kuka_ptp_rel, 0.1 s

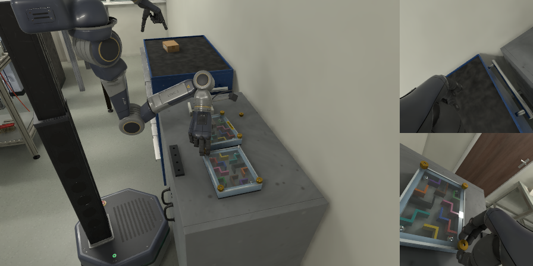R joints -26 17 43 102 -53 -115 83, 342 -368 51, 0 0 -100, -53 -85 0, 15, tips 14 30 124, 24 60 126, 5 60 126, -10 43 56, -22 42 51. L joints 87 93 -65 122 88 -77 30, 402 292 302, 0 0 -100, -99 12 0, 71, tips 15 12 123, 15 -104 124, 6 -44 74, -10 -41 66, -21 -39 60. Torso joints 690. Base. Camera 17 -979 643, 36 72 -60, 90 -44 0

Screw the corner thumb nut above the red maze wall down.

R: GRIP(24.5)
R: SET_thumb({thumb_x 0.0, thumb_y -2.7, thumb_z -0.1})
R: SET_index({index_x 0.0, index_y 4.7, index_z -0.1})
R: SET_middle({middle_x 0.0, middle_y 3.7, middle_z -0.1})
R: SET_ring({ring_x 0.1, ring_y -1.3, ring_z 1.3})
L: GRIP(71.1)
